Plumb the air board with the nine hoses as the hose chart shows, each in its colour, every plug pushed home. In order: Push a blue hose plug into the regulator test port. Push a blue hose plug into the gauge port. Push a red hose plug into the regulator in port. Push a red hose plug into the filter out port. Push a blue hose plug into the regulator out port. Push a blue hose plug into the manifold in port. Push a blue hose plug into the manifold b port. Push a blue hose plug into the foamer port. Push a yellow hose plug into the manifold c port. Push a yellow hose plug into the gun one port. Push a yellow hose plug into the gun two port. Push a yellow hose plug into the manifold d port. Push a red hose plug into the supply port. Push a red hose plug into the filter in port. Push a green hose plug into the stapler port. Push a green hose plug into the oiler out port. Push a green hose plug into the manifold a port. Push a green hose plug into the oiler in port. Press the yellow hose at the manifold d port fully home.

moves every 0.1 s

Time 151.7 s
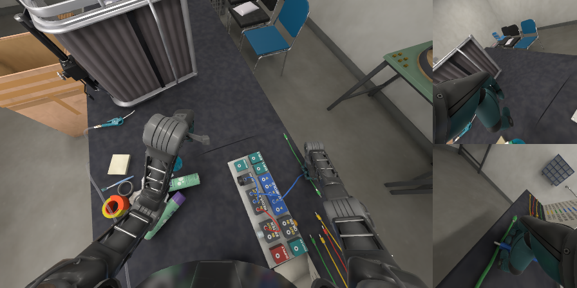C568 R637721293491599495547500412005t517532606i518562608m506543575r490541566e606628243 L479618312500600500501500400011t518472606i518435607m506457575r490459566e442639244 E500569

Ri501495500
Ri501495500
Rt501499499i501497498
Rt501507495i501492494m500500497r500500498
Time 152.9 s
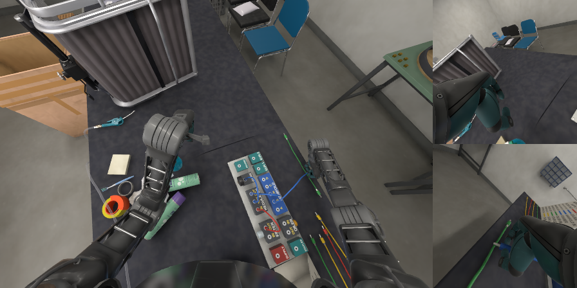C568 R637712293491600495547500412001t517534606i519557608m506544567r490541559e610627237 L479618312500600500501500400011t518472606i518435607m506457575r490459566e442639244 E500569

hold
Rm500500497r500501498
hold
Rm500501498r500501498
R498497502500498500500
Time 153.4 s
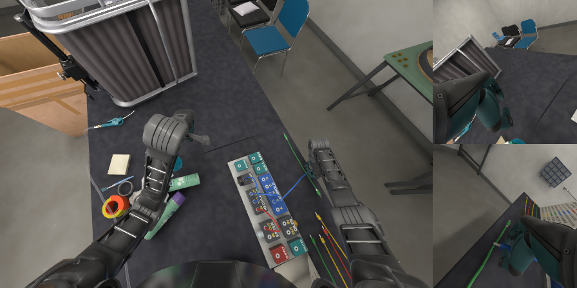C568 R637712293491599495547500412001t517534606i519557608m506544564r490542557e611627237 L479618312500600500501500400011t518472606i518435607m506457575r490459566e442639244 E500569

R495493505500495500500
R491491507500489500500
R487491509500483500500
R481492512500477500500
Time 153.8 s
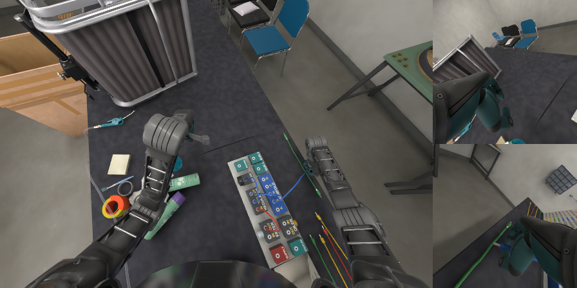C568 R634709295492600495556500417002t517534606i519557608m506545563r490543556e612627235 L479618312500600500501500400011t518472606i518435607m506457575r490459566e442639244 E500569

R475493515500473500500e505497497
R471493517498471501500
R470492516497470502500
R468492514495471503500
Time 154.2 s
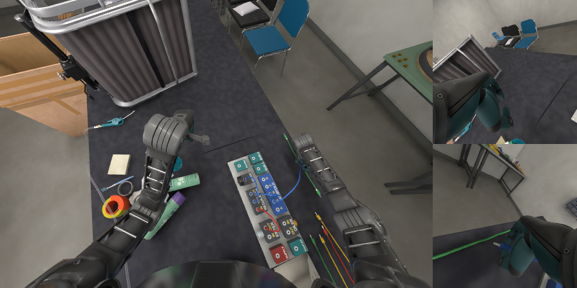C569 R619708300494599489586499448002t517534606i519557608m506545563r490543556e610629234 L476621311500600500500500400011t518472606i518435607m506457575r490459566e439642243 E500569

R467493512494471503500
R466494512493471503500
R466495512493471502500
R466495511493472501500
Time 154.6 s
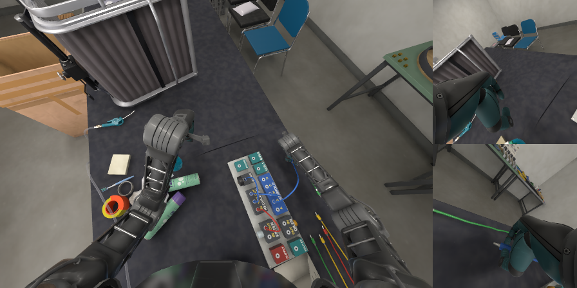C569 R606705304497597478599500487002t517534606i519557608m506545563r490543556e608629236 L476621311500600500500500400011t518472606i518435607m506457575r490459566e439642243 E500569

R466495510493472500500
R466496507493471500500
R465496505492471499500e497498509
R465497503492472498500t501516491i503483489r500501500e496498510
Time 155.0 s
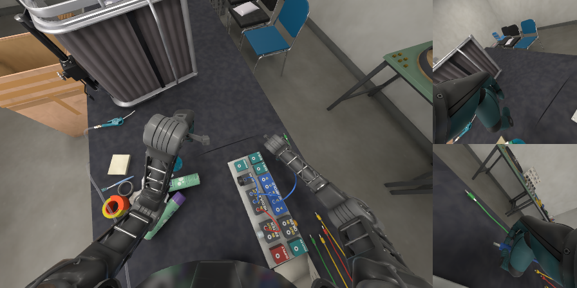C569 R592703307509595469596500528002t517534606i519557608m506545563r490543556e606629239 L476621311500600500500500400011t518472606i518435607m506457575r490459566e439642243 E500569

R464497503492472497500
R463497502492472496500
R462497501492472495500
R463498500492472493500
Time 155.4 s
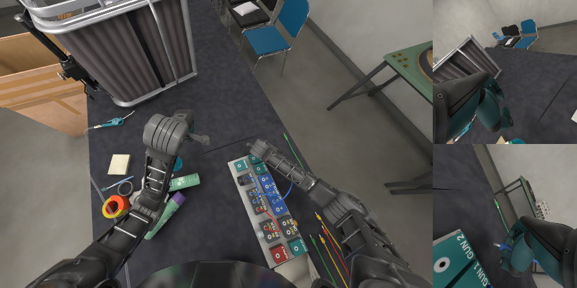C568 R581699309528590466577500564002t517534606i519557608m506545563r490544555e606626245 L479618312500600500501500400011t518472606i518435607m506457575r490459566e442639244 E500569

R463499499492472492500
R464499497493473491500
R465499495493473490500e486500512
R465499495494474488500e485500513
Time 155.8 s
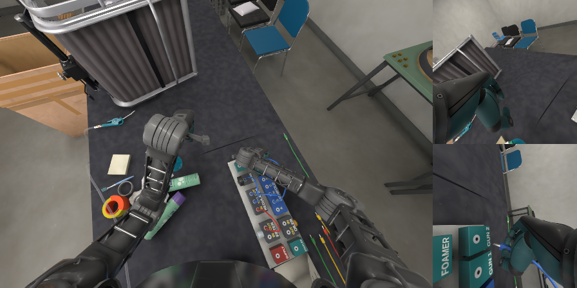C569 R566701307549582471552500586002t516534606i519557608m506545563r490544556e597630248 L476621311500600500500500400011t518472606i518435607m506457575r490459566e439642243 E500569

R465499496495474487500
R464501494496474487500
R465502490497474487500
R466503490499474487500
